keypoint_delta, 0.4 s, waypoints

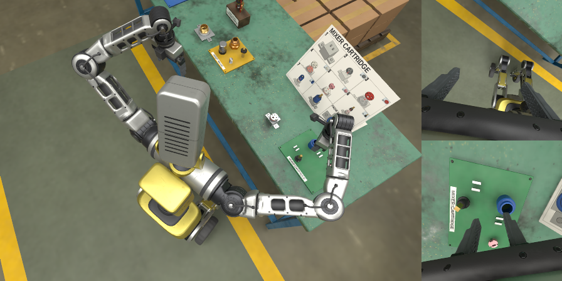R 446 958 359, 0 100 0, 58 0 82, 41. L -157 760 615, 0 100 0, 78 0 -62, 110. Base. Camera 1048, 0 93 37, 100 1 0

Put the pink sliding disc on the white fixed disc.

R561512434511501495492501506 L500500500 B500500500
